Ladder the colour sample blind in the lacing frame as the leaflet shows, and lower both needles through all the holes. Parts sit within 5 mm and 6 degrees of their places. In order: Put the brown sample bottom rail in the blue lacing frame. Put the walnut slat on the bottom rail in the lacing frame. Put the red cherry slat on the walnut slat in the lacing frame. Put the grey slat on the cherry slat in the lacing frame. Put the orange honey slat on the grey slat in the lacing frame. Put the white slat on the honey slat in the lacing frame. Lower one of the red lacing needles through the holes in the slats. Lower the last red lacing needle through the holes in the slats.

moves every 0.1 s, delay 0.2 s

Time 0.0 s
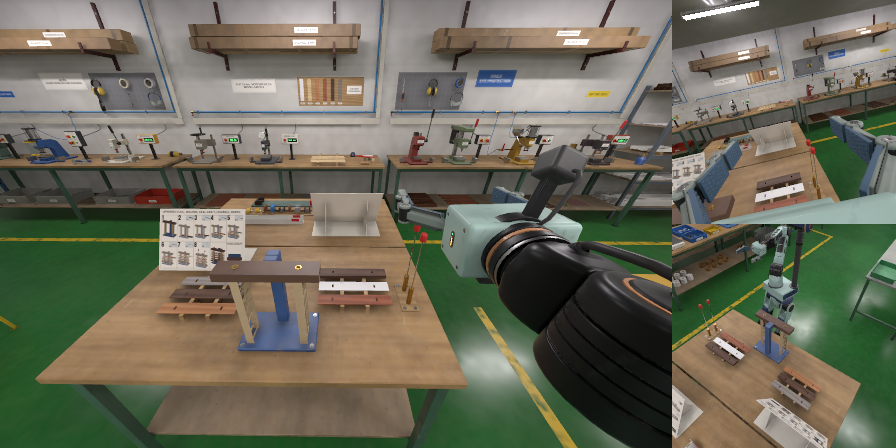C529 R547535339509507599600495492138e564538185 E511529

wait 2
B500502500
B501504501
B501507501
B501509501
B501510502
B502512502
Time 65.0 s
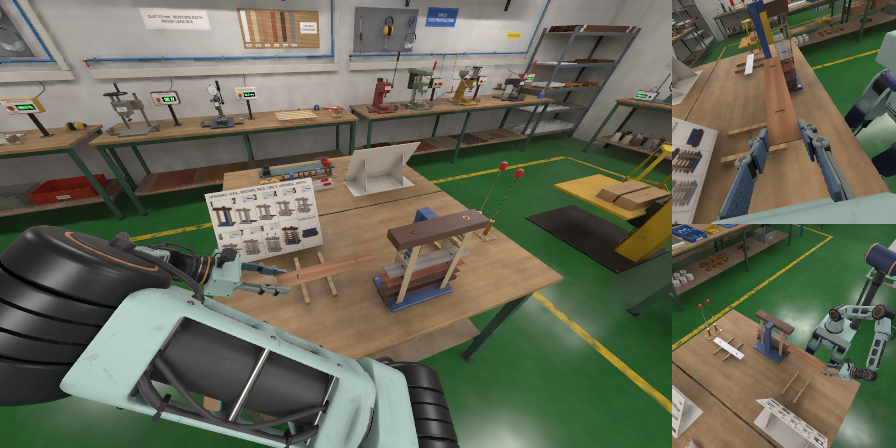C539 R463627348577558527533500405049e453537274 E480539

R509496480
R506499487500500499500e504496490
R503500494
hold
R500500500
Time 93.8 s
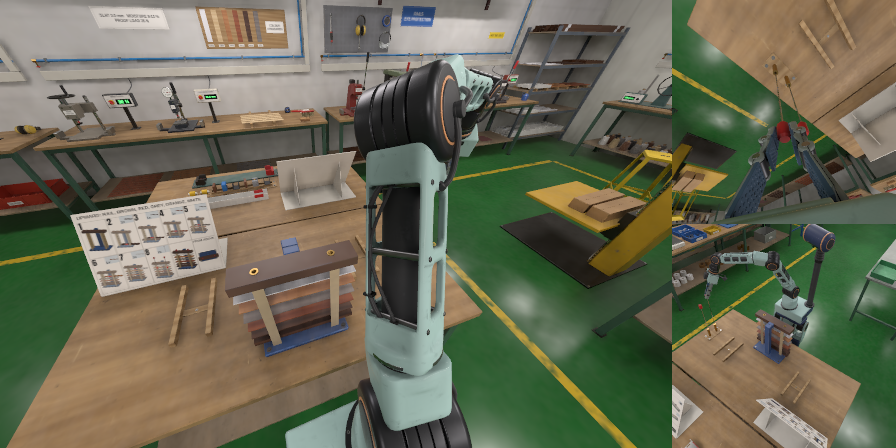C539 R581582414510591541403500523020e521517316 E480539

R499483501
R500491500
hold
hold
hold
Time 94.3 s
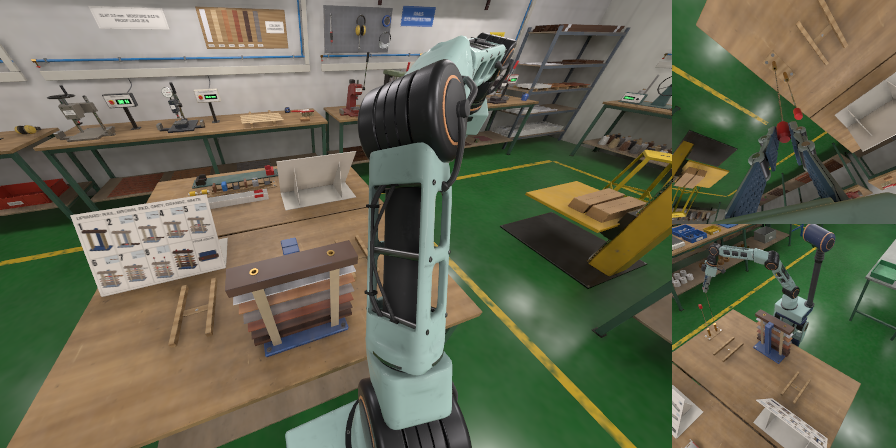C539 R581569414510591541403500523020e522517316 E480539

R500495500
R500489499
R498481498
R496476496
R494478494500498500500
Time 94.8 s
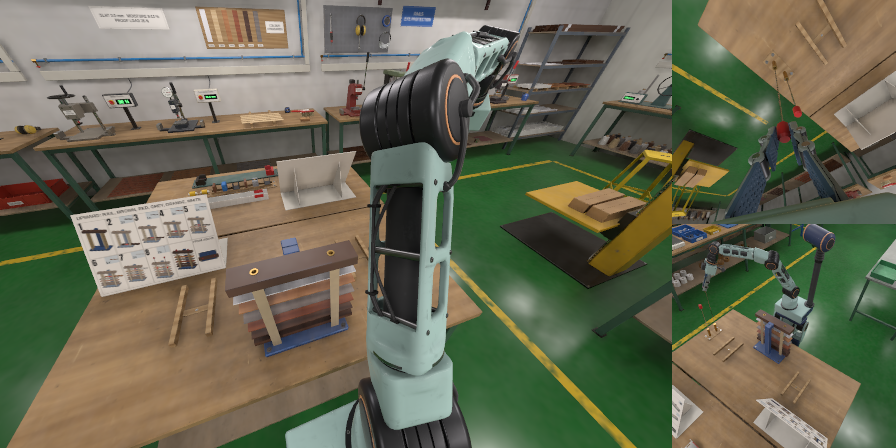C539 R581565413510591541403500523020e522517316 E480539

R492483493500495500500
R487483490500492500500
R480479485500490500500
R473473479500487500500
R469468477500485500500
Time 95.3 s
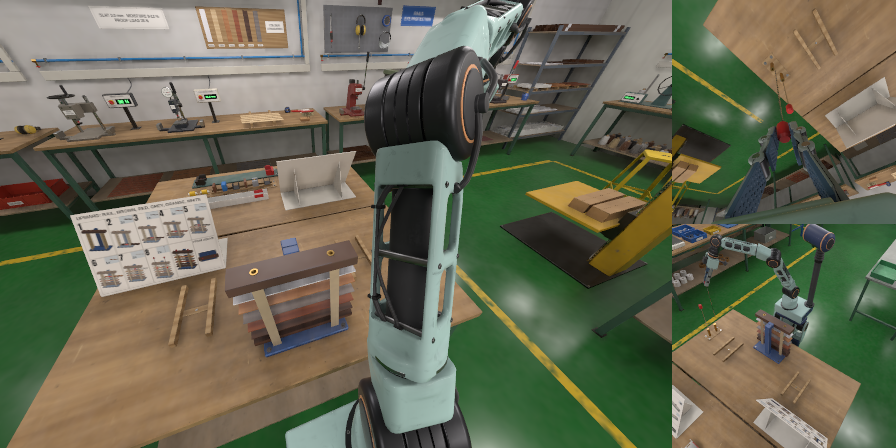C539 R576555409506591542401500514020e523515312 E480539

R468467475499484501500
R468466475499484501500
R467466475500483501500
R467467474500483500500
R466467474499484500500
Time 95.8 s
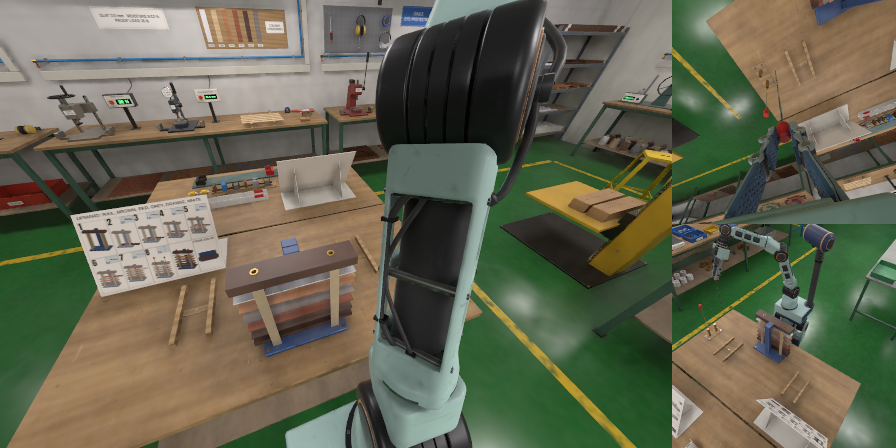C539 R559537397494590542401500486020e522508298 E480539

R465469475499484501500
R463473474499484501500
R461476473499484501500
R458480472500485500500
R457484472500486500500
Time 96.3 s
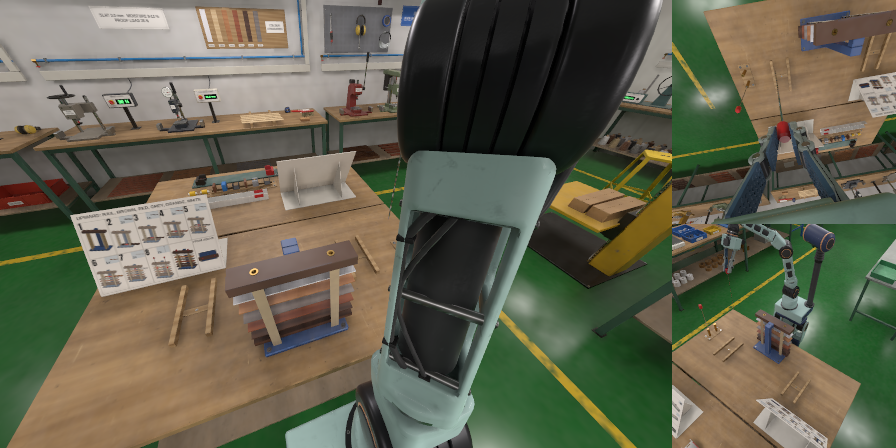C539 R540520382482591538410500457020e523506289 E480539

R455489471499487501500
R455493472499488501500
R454497473500488501500
R454499472500489501500
R454499472499489500500
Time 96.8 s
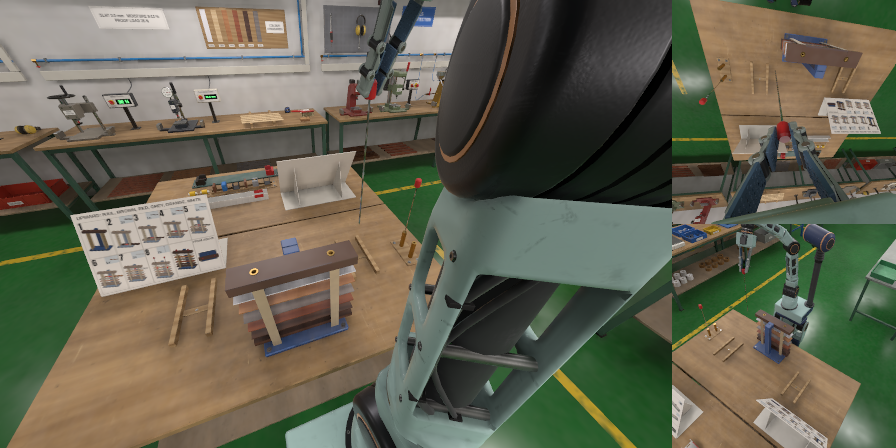C539 R515514367473591533423500436020e525503276 E480539

R455500473499489500500
R454500473499489501500e510501490
R455500473500489501500e511501494
R455500473500489501500e507501496
R454500473500490501500
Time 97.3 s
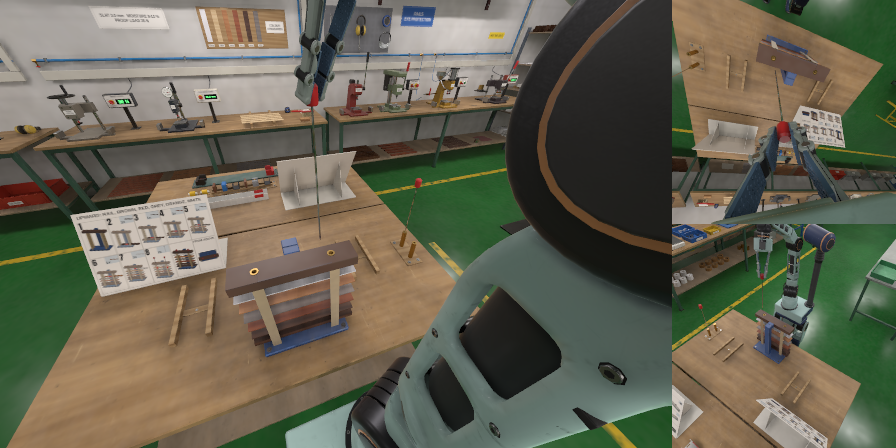C539 R490513352467591526438500421020e529503266 E480539

R455499473499490500500
R457500474499490500500
R462501478499491501500
R470500482500492501500
R481499488500495501500
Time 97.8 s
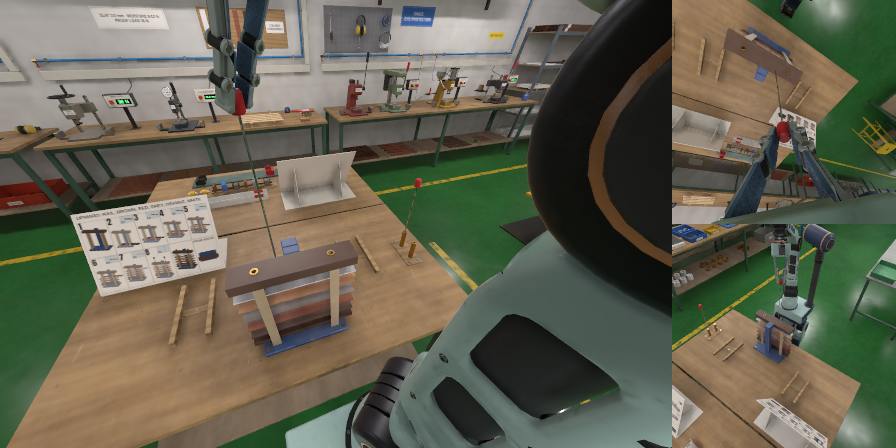C539 R465513338463591519454500411020e530503266 E480539

R487499493500497501500
R494500497
hold
hold
hold
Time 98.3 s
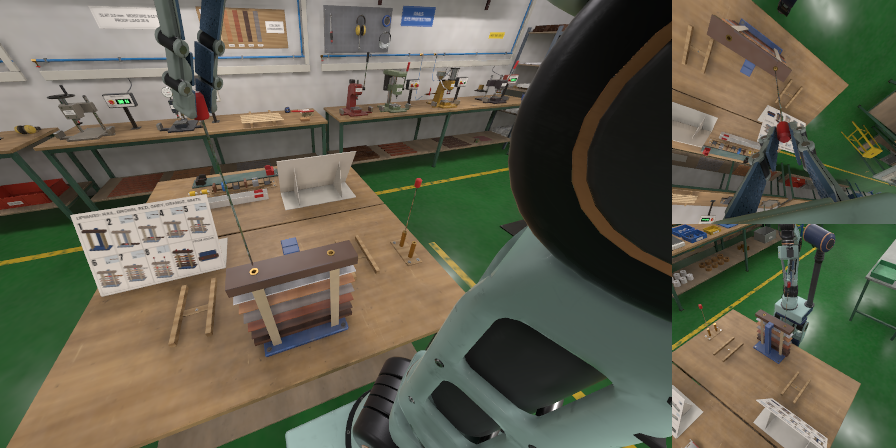C539 R457513333461591517460500408020e528503267 E480539

hold
R499504500
R498508499
R498511499500500499500
R499511499
R500513500
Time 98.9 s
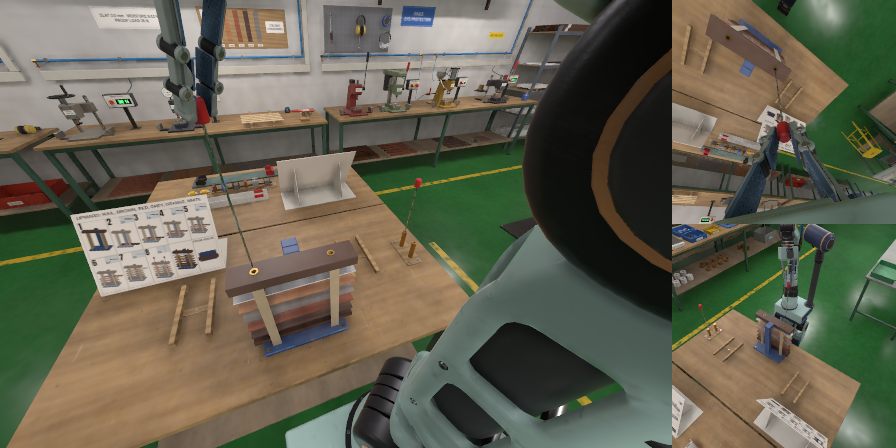C539 R457515333461591517460500408020e529503266 E480539

R501514500
R501519500
R500525500
R500533500
R500540500
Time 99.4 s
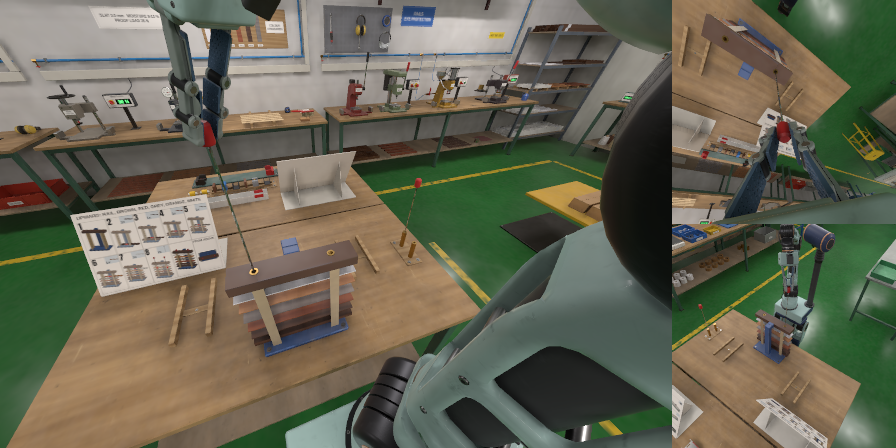C539 R456523333462591517460500408020e533504263 E480539

R500542500
R500543500
R501542500
R501542500e510502497
R500541500
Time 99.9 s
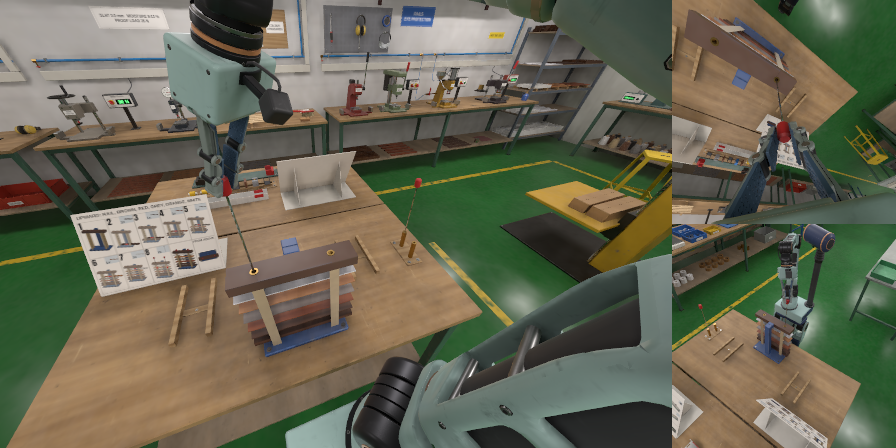C539 R456545333462591517460500408020e539505258 E480539

R500539500
R500531500
R501522500
R501513500
R501506500
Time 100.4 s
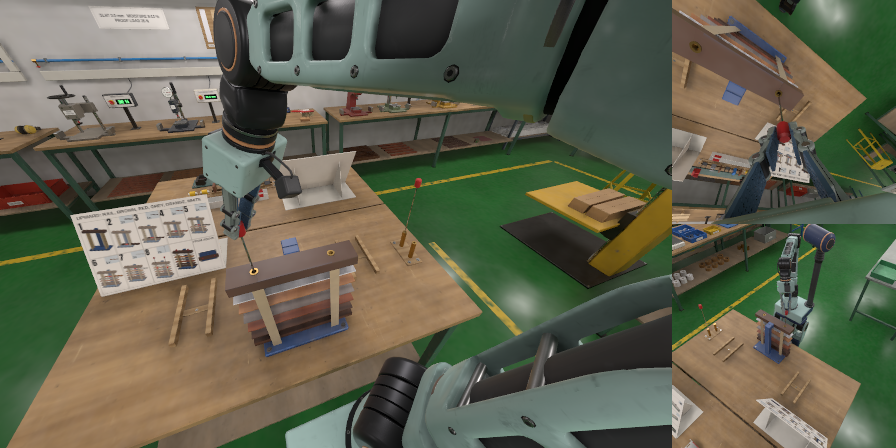C539 R456567333462591517460500408020e543506256 E480539

R500502500
hold
hold
hold
hold
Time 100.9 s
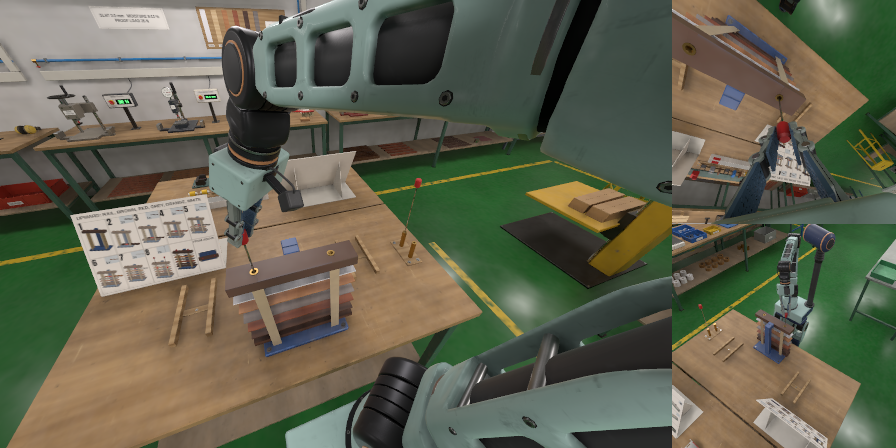C539 R456571333462591517460500408020e543506256 E480539

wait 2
R500504500
R500510499
R500518499
R501523500
R501524500
R500521500
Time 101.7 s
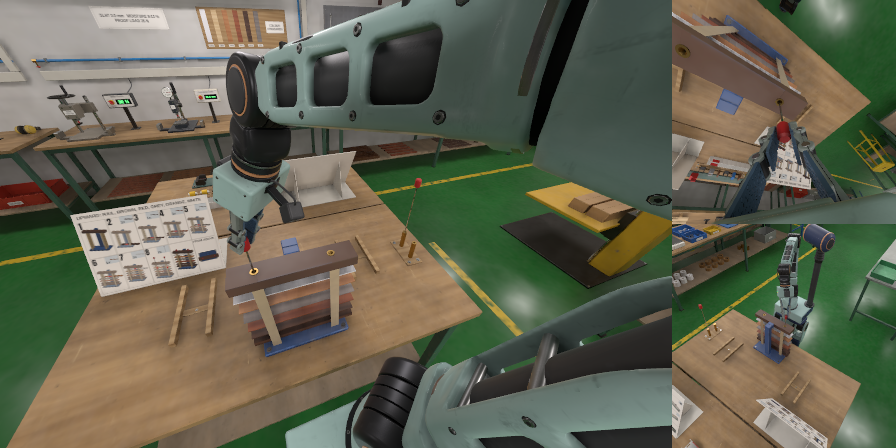C539 R456576332462591517461500408020e543506256 E480539

R500518499
R500517499
R500516500
R500516500
R500514500
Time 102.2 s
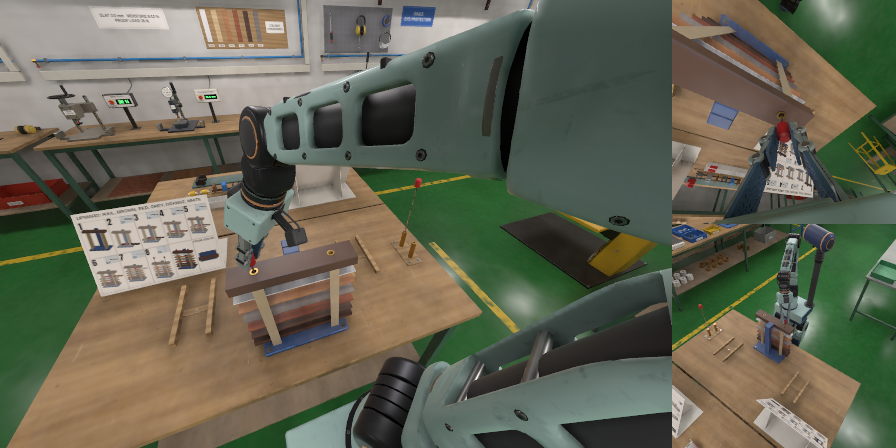C539 R456587332462591517460500408020e542505257 E480539

R500510500
R500505500
hold
hold
R500500500500500500528
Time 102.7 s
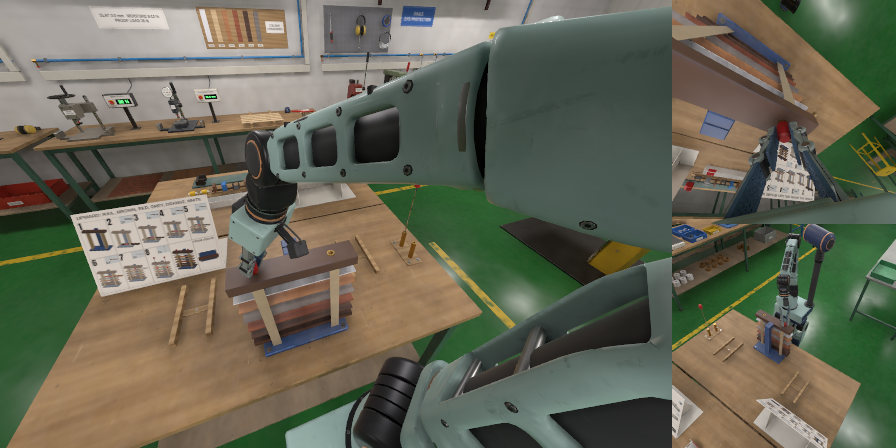C539 R456593332462591517460500408020e540505258 E480539

hold
hold
hold
hold
hold
hold
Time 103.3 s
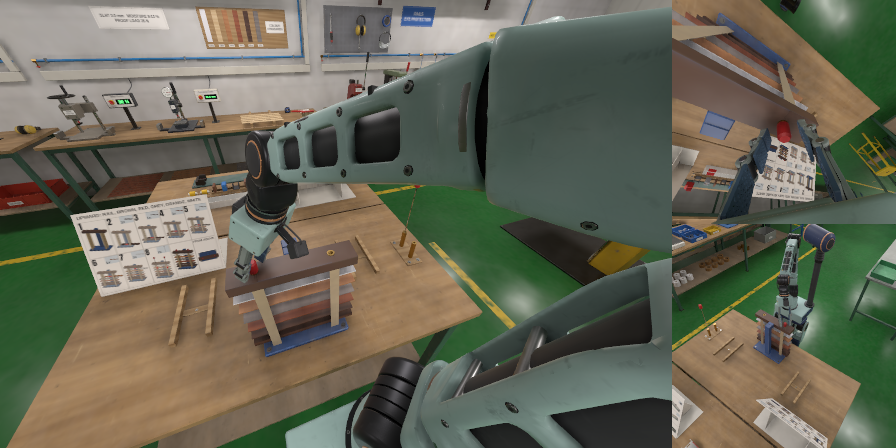C539 R456593332462591517461500408049e540505258 E480539

R500495500
R501488500
R501478500
R502471502
R507475506
R512484510500502500500
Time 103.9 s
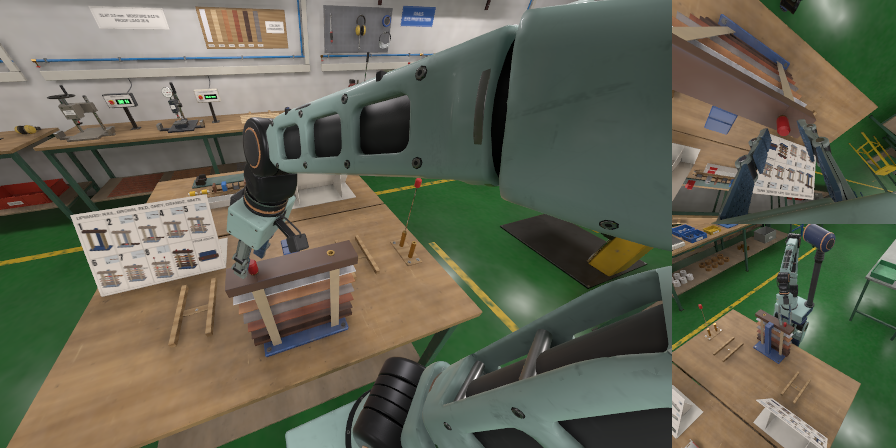C539 R457588332461591517460500408049e542505257 E480539

R515492513500505500500
R518496515500508500500
R525500521500510500500
R533501528500512500500
R539501533500513500500
